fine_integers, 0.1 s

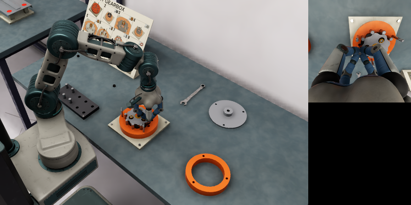R 404 -127 965, 0 1 -100, 70 71 0, 7, tips 0 -13 157, 13 0 157, 0 13 157, -12 0 158. Base. Camera -242 -740 1966, 52 46 -72, 67 -74 0
40420,-12729,96496,-11886,-29017,-50,698,0,-1270,15689,1335,0,15747,0,1328,15710,-1241,0,15751,0,0,0

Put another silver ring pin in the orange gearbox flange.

40399,-12691,96556,-11905,-29034,-31,0,0,-603,15387,162,0,15139,0,170,15127,13,0,15052,17,1,0
